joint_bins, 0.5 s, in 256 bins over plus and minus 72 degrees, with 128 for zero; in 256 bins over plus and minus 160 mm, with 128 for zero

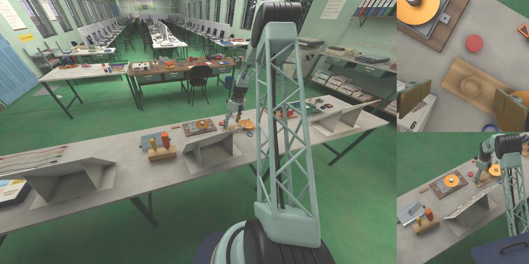R joints 24 52 91 1 37 -46, 820 -344 82, 1 1 -100, 37 -93 -1, 144. Torso joints 155. Camera 59 186 810, 70 -22 -68, -29 -96 0

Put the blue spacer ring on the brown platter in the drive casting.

141 127 130 128 127 129 208 128
